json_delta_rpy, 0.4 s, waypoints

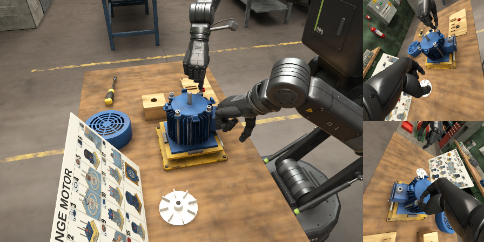R 508 9 220, 0 1 -100, 37 93 1, 1, tips 16 35 124, 16 58 126, 7 45 62, -10 43 56, -22 42 51. L 495 283 243, 0 0 -100, -57 82 0, 22, tips 15 -21 124, 15 -72 125, 6 -44 74, -10 -40 66, -21 -39 59. Base. Camera 720 755 702, -15 -76 -64, -98 20 -1

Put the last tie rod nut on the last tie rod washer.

{"right": {"position": {"x": -1.4, "y": -1.8, "z": -0.1}, "grip": 0.00, "thumb": {"thumb_x": 1.4, "thumb_y": 10.7, "thumb_z": -3.2}, "index": {"index_x": 0.8, "index_y": -10.9, "index_z": -4.2}, "middle": {"middle_x": 0.0, "middle_y": 0.0, "middle_z": -0.1}, "ring": {"ring_x": -0.1, "ring_y": -0.2, "ring_z": 0.1}, "little": {"little_x": 0.5, "little_y": -0.5, "little_z": 0.5}}, "left": {"position": {"x": 0.1, "y": -0.1, "z": 0.0}, "thumb": {"thumb_x": 0.0, "thumb_y": -0.1, "thumb_z": 0.0}, "index": {"index_x": 0.0, "index_y": -0.5, "index_z": 0.0}, "middle": {"middle_x": 0.0, "middle_y": -0.1, "middle_z": 0.2}, "ring": {"ring_x": -0.1, "ring_y": -0.3, "ring_z": -0.4}, "little": {"little_x": 0.5, "little_y": 0.1, "little_z": 0.0}}, "base": {"forward": 0.0, "left": -0.1, "turn_left": 0.0}}
